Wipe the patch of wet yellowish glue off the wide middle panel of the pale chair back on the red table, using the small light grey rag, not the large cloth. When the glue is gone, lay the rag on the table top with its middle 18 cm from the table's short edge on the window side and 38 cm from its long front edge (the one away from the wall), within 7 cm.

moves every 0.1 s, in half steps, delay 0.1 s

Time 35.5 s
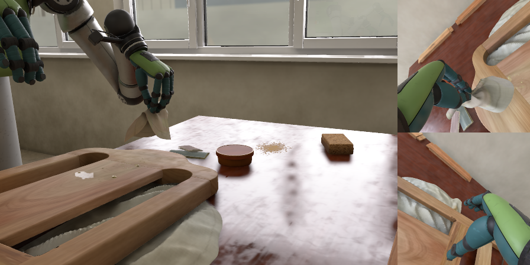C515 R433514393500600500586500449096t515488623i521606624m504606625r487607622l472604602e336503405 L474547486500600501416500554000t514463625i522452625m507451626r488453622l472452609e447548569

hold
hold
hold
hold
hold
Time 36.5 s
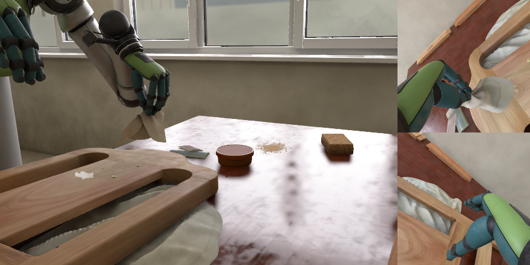C515 R433514393500600500586500449096t515488623i521606624m504606625r487607622l472604602e336503405 L471547480500600501416500554000t514463625i522452625m507451626r488453622l472452609e447549564

L454506418
L455506419
L456506417
L456506417497498501500
L455510419
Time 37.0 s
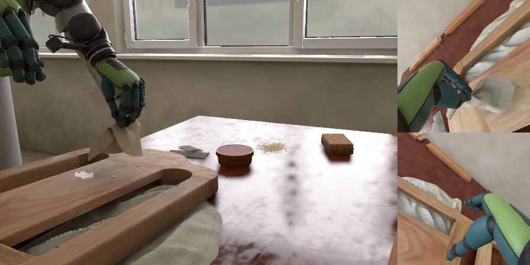C515 R433514393500600500586500449096t515488623i521606624m504606625r487607622l472604602e336503405 L458549458500600501416499554000t514463625i522452625m507451626r488453622l472452609e445553541

L458520423
L463540431
L471556447
L483564471
L492562486
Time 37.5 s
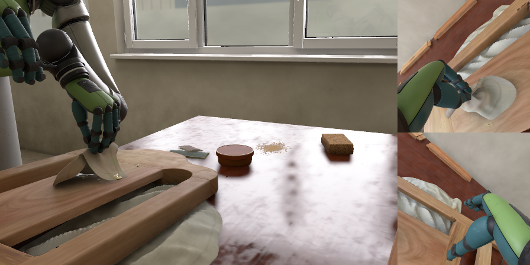C515 R433514393500600500586500449096t515488623i521606624m504606625r487607622l472604602e336503405 L448559440500600501416499554000t514463625i522452625m507451626r488453622l472452609e438554527

L498550496
L498538499
L500522500
L502512501
L502506501
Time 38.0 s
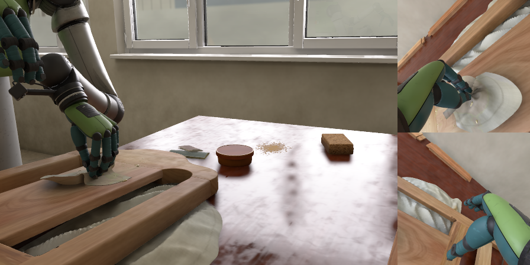C515 R433514393500600500586500449096t515488623i521606624m504606625r487607622l472604602e336503405 L447569439500600500416500554000t514463625i522452625m507451626r488453622l472452609e435557531

L500506500
L500506500
hold
hold
L499506502
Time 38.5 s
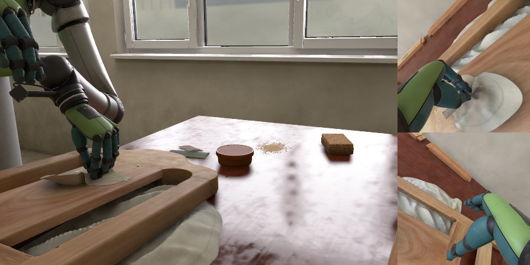C515 R433514393500600500586500449096t515488623i521606624m504606625r487607622l472604602e336503405 L447570439500600500415500553000t514463625i522452625m507451626r488453622l472452609e434557531

hold
hold
L500506500
hold
hold
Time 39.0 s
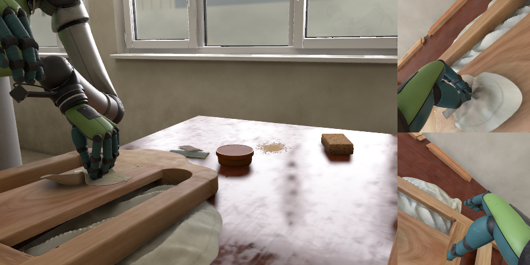C515 R433514393500600500586500449096t515488623i521606624m504606625r487607622l472604602e336503405 L448570439500600500415500553000t514463625i522452625m507451626r488453622l472452609e434557532

hold
hold
L500498500
L500474500
L501448503
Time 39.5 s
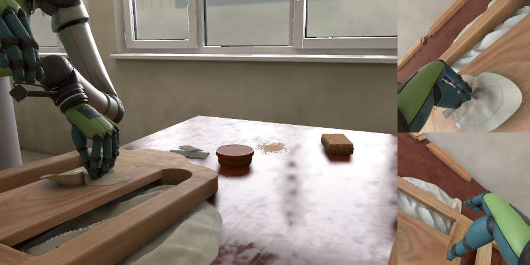C515 R433514393500600500586500449096t515488623i521606624m504606625r487607622l472604602e336503405 L447569439500600500415500553000t514463625i522452625m507451626r488453622l472452609e434557531

L503426511
L509422527
L522446556
L529482579
L530520581
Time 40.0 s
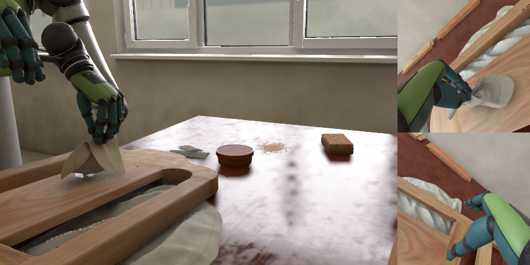C515 R433514393500600500586500449096t515488623i521606624m504606625r487607622l472604602e336503405 L451553448500600500416500554000t514463625i522452625m507451626r488453622l472452609e438555529

L523548566
L513564536
L504564512
L500556500
L500540500
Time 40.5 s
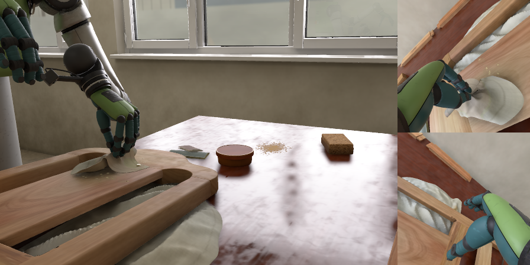C515 R433514393500600500586500449096t515488623i521606624m504606625r487607622l472604602e335503405 L455567459500600500415500553000t514463625i522452625m507451626r488453622l472452609e437557549

L500524500
L500512500
L500508500
hold
hold
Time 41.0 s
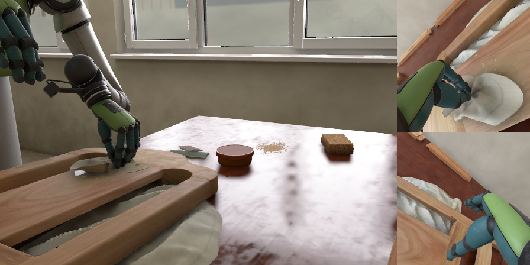C515 R433514393500600500586500449096t515488623i521606624m504606625r487607622l472604602e336503405 L456572459500600500415500553000t514463625i522452625m507451626r488453622l472452609e435557552

hold
L500506500
hold
hold
hold
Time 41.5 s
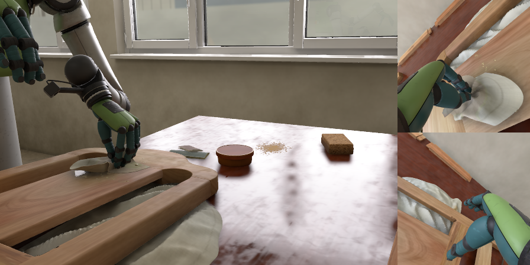C515 R433514393500600500586500449096t515488623i521606624m504606625r487607622l472604602e336503405 L456572459500600500415500553000t514463625i522452625m507451626r488453622l472452609e435557552

hold
hold
hold
L500500500
L502484501
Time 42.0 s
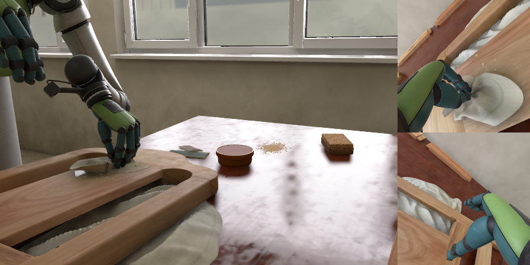C515 R433514393500600500586500449096t515488623i521606624m504606625r487607622l472604602e336503405 L456572459500600500415500553000t514463625i522452625m507451626r488453622l472452609e435557552

L502464504
L504442505
L506430509
L514428523
L525436536
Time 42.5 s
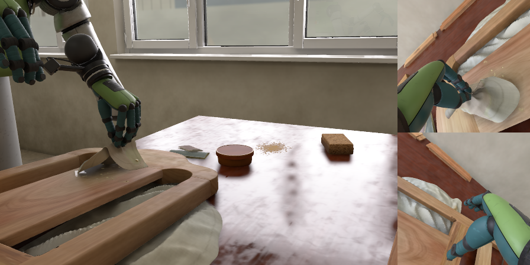C515 R433514393500600500586500449096t515488623i521606624m504606625r487607622l472604602e336503405 L457558461500600500415500553000t514463625i522452625m507451626r488453622l472452609e438556548

L534456551
L543476564
L546490567
L545496565
L537498555501502498500
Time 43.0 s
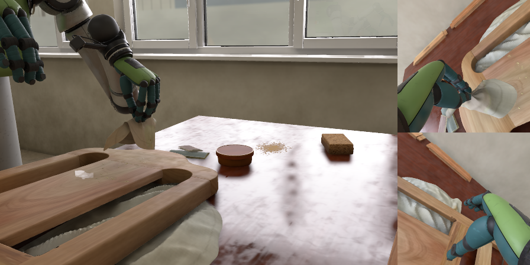C515 R433514393500600500586500449096t515488623i521606624m504606625r487607622l472604602e335503405 L468550477499600500415500553000t514463625i522452625m507451626r488453622l472452609e443553557

L530498546
L522496532
L514496520
L508496510
hold
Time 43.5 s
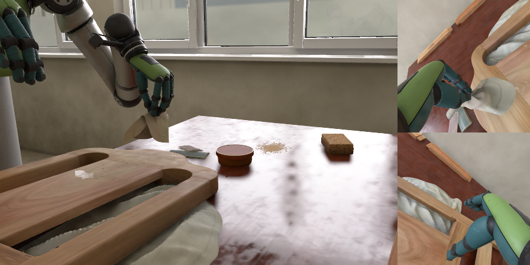C515 R433514393500600500586500449096t515488623i521606624m504606625r487607622l472604602e335503405 L474549486500600500416500554000t514463625i522452625m507451626r488453622l472452609e443550569

L500500500
hold
hold
hold
hold
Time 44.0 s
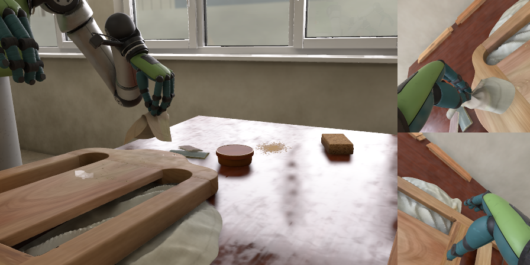C515 R433514393500600500586500449096t515488623i521606624m504606625r487607622l472604602e336503405 L474549486500600500416500554000t514463625i522452625m507451626r488453622l472452609e444550569

hold
hold
hold
hold
hold
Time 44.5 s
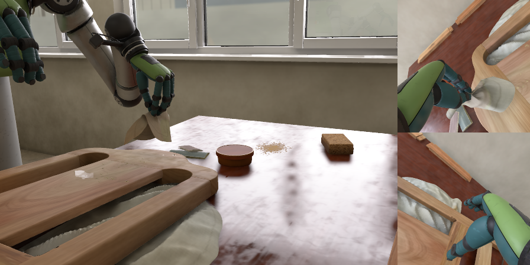C515 R433514393500600500586500449096t515488623i521606624m504606625r487607622l472604602e336503405 L474549486500600500416500554000t514463625i522452625m507451626r488453622l472452609e444550569

hold
hold
hold
hold
hold
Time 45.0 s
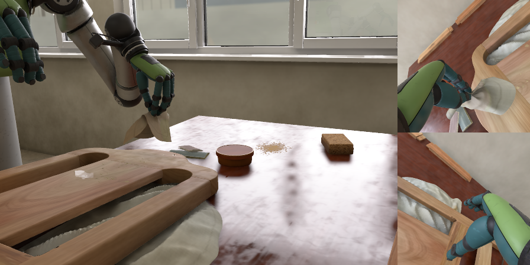C515 R433514393500600500586500449096t515488623i521606624m504606625r487607622l472604602e336503405 L474549486500600500416500554000t514463625i522452625m507451626r488453622l472452609e444550569

hold
hold
hold
hold
hold
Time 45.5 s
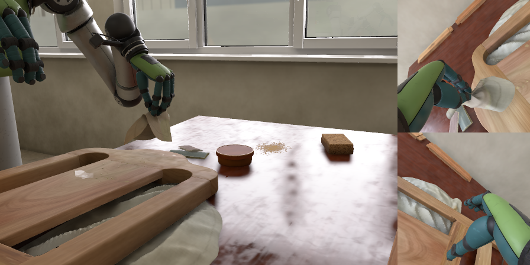C515 R433514393500600500586500449096t515488623i521606624m504606625r487607622l472604602e336503405 L474549486500600500416500554000t514463625i522452625m507451626r488453622l472452609e444550569

hold
hold
hold
hold
hold
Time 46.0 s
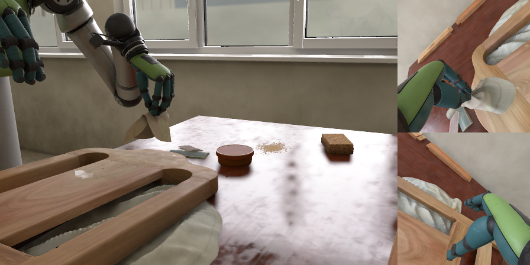C515 R433514393500600500586500449096t515488623i521606624m504606625r487607622l472604602e336503405 L474549486500600500416500554000t514463625i522452625m507451626r488453622l472452609e444550569

hold
hold
hold
hold
hold
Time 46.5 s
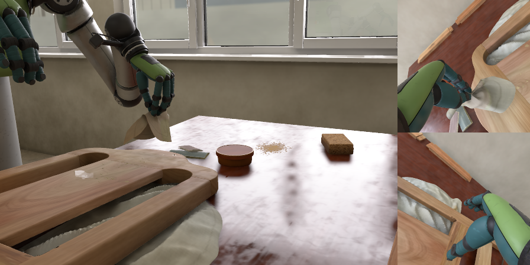C515 R433514393500600500586500449096t515488623i521606624m504606625r487607622l472604602e336503405 L474549486500600500416500554000t514463625i522452625m507451626r488453622l472452609e444550569

hold
hold
hold
hold
hold
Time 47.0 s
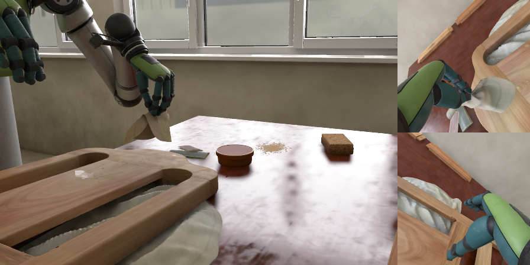C515 R433514393500600500586500449096t515488623i521606624m504606625r487607622l472604602e336503405 L474549486500600500416500554000t514463625i522452625m507451626r488453622l472452609e444550569

hold
hold
hold
hold
hold
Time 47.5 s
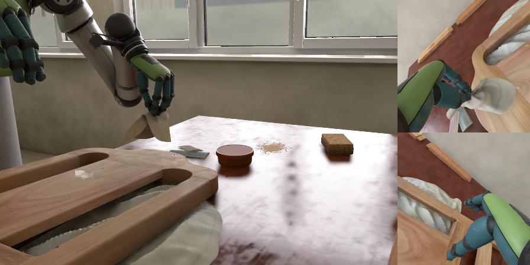C515 R433514393500600500586500449096t515488623i521606624m504606625r487607622l472604602e336503405 L474549486500600500416500554000t514463625i522452625m507451626r488453622l472452609e444550569

hold
hold
hold
hold
hold
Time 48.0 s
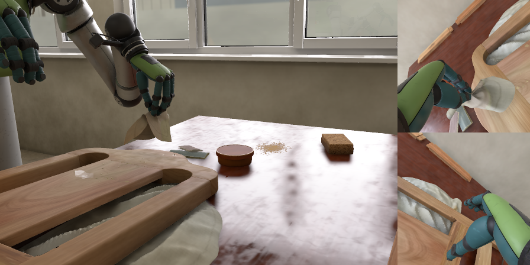C515 R433514393500600500586500449096t515488623i521606624m504606625r487607622l472604602e336503405 L474549486500600500416500554000t514463625i522452625m507451626r488453622l472452609e444550569

hold
hold
hold
hold
hold
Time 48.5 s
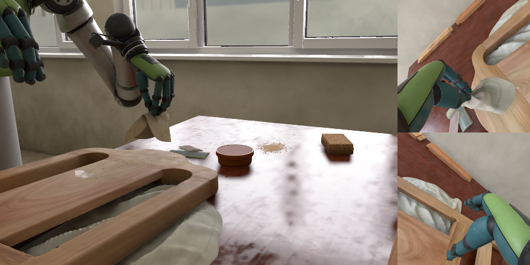C515 R433514393500600500586500449096t515488623i521606624m504606625r487607622l472604602e336503405 L474549486500600500416500554000t514463625i522452625m507451626r488453622l472452609e444550569

hold
hold
hold
hold
hold
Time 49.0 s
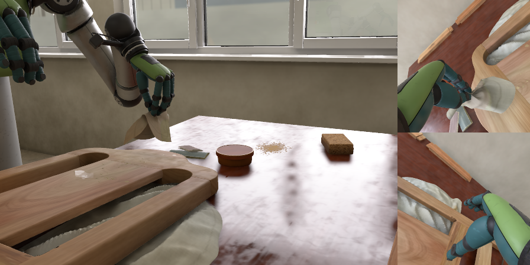C515 R433514393500600500586500449096t515488623i521606624m504606625r487607622l472604602e336503405 L474549486500600500416500554000t514463625i522452625m507451626r488453622l472452609e444550569

hold
hold
hold
hold
hold
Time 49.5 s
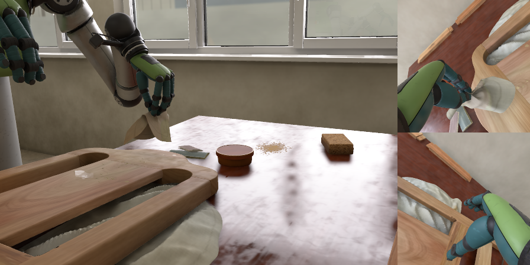C515 R433514393500600500586500449096t515488623i521606624m504606625r487607622l472604602e336503405 L474549486500600500416500554000t514463625i522452625m507451626r488453622l472452609e444550569

hold
hold
hold
hold
hold
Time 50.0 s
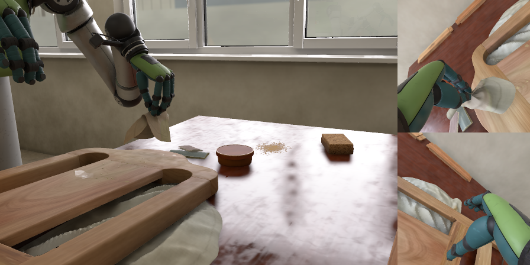C515 R433514393500600500586500449096t515488623i521606624m504606625r487607622l472604602e336503405 L474549486500600500416500554000t514463625i522452625m507451626r488453622l472452609e444550569

L518500513500498500500
L538500530500496500500
L562500549502494501500
L577500558500494500500
L587498565500492500500
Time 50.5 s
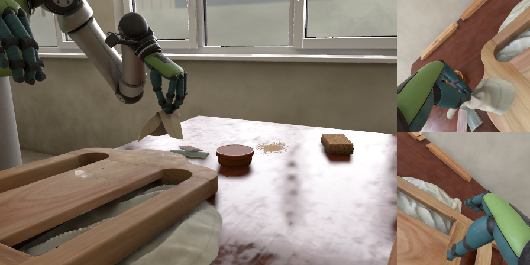C515 R433514393500600500586500449096t515488623i521606624m504606625r487607622l472604602e336503405 L484549494500600500414500551000t514463625i522452625m507451626r488453622l472452609e444548574

L586498566500492500500
L586500566501492498500
L588500567501492498500
L586498566501494498500
L588498567501494498500
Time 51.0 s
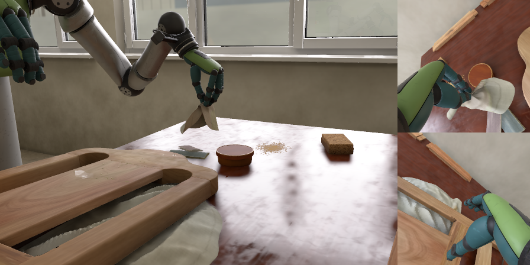C515 R433514393500600500586500449096t515488623i521606624m504606625r487607622l472604602e335503405 L508549512500600500411500545000t514463625i522452625m507451626r488453622l472452609e444544583

L588500567500492500500
L584500565500492500500
L586498566501492498500
L586500566501492498500
L586508566501492498500
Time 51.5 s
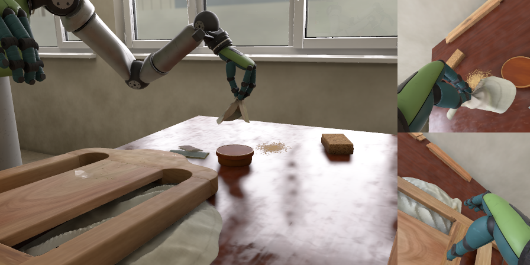C515 R433514393500600500586500449096t515488623i521606624m504606625r487607622l472604602e335503405 L532549530499600500408499539000t514463625i522452625m507451626r488453622l472452609e450538586

L584518565501492498500
L578538561501492498500
L570558554501492498500
L552580541501494498500
L537592527501496498500
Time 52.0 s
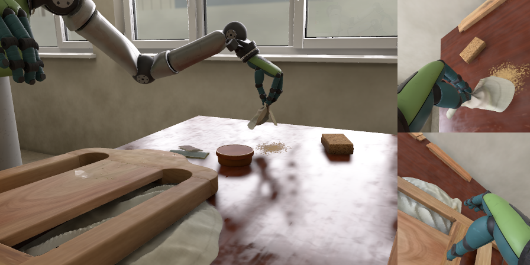C515 R433514393500600500586500449096t515488623i521606624m504606625r487607622l472604602e335503405 L553559546499600500406499533000t514463625i522452625m507451626r488453622l472452609e456534585

L519590514
L508578507
L500556500
L499540497
L499522497
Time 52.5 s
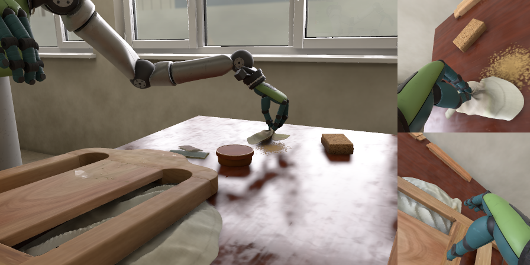C515 R433514393500600500586500449096t515488623i521606624m504606625r487607622l472604602e336503405 L557579549500600500405500532000t514463625i522452625m507451626r488453622l472452609e454537582

hold
hold
Lt505462481l500499500
Lt504475489i498508496m498503497r499492501l499493501
Lt501500497i500487501m498485500r499481501l498481502
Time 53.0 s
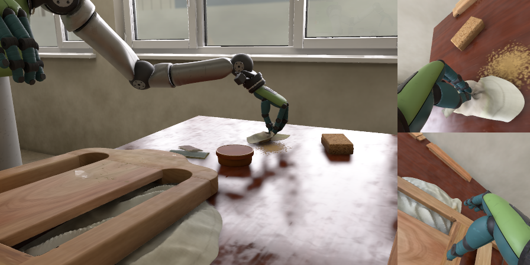C515 R433514393500600500586500449096t515488623i521606624m504606625r487607622l472604602e336503405 L557580548500600501405500532000t514463625i522452625m507451626r488453622l472451609e454538581

Lt501520499i500476501m499477500r499473500l500474500
Lt501526501i500473500m499475500r500481499
Lt500522501i500480499r501491499l501491499
Lt500508500i500491499r501494499l501493499
Li500498500
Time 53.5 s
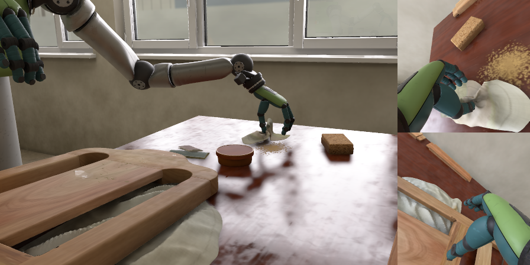C515 R433514393500600500586500449096t515488623i521606624m504606625r487607622l472604602e336503405 L557580548500600501405500532046t515484625i521423625m504423626r487426622l472424610e454538581

hold
hold
L500498500
L500488500
L500476500
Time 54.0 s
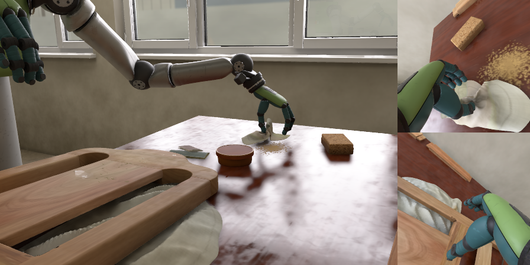C515 R433514393500600500586500449096t515488623i521606624m504606625r487607622l472604602e336503405 L557580548500600501405500532047t515484624i521422625m504422626r487422621l472420609e454538581

L499462502
L497446501
L489432503
L481420505
L469420509
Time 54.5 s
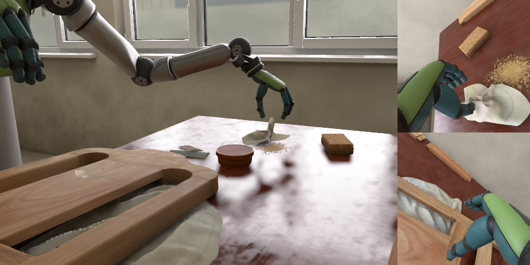C515 R433514393500600500586500449096t515488623i521606624m504606625r487607622l472604602e336503405 L555566549500600501405500532047t515484624i521422625m504422626r487422621l472420609e455536584

L459426510
L458440512
L463454510
L471466508
L480478506
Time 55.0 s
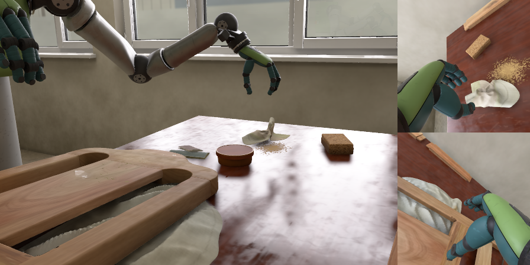C515 R433514393500600500586500449096t515488623i521606624m504606625r487607622l472604602e336503405 L545549552501600501405500532047t515484624i521422625m504422626r487422621l472420609e452534590

L491490504
hold
hold
hold
L500498500
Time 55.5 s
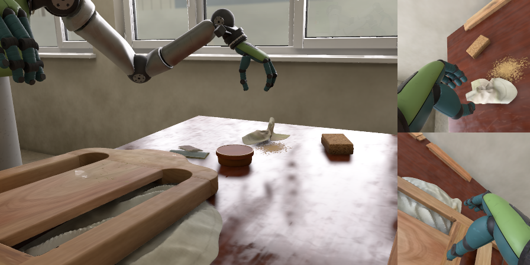C515 R433514393500600500586500449096t515488623i521606624m504606625r487607622l472604602e335503405 L544547553500600501405500532047t515484624i521422625m504422626r487422621l472420609e451534591

hold
L500500500
hold
hold
hold
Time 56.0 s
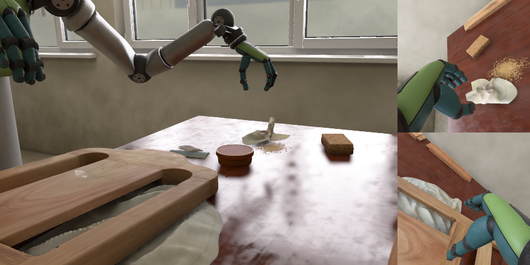C515 R433514393500600500586500449096t515488623i521606624m504606625r487607622l472604602e336503405 L544547553500600501405500532047t515484624i521422625m504422626r487422621l472420609e451534591

hold
hold
hold
hold
hold
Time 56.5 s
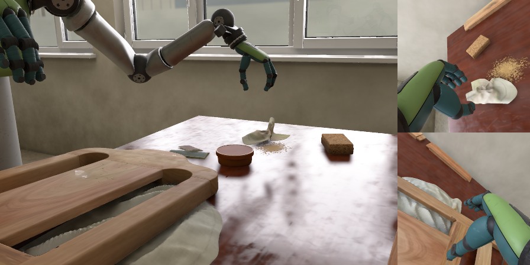C515 R433514393500600500586500449096t515488623i521606624m504606625r487607622l472604602e336503405 L544547553500600501405500532047t515484624i521422625m504422626r487422621l472420609e451534591

done
